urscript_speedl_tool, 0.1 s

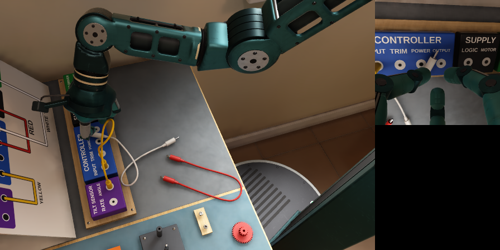R -167 653 400, -13 98 14, 16 -12 98, 20, tips 0 -18 153, 16 9 153, -16 9 153. Base. Camera 757, 5 85 52, 100 -6 0

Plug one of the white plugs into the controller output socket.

speedl(in_tool([-0.021, -0.011, 0.064, 0.17, 0.35, -1.18]), a=5)
rq_move(221)
set_thumb([0.000, 0.000, 0.000])
set_index([0.000, 0.000, 0.000])
set_middle([0.000, 0.000, 0.000])
set_base([0.000, 0.000, 0.00])
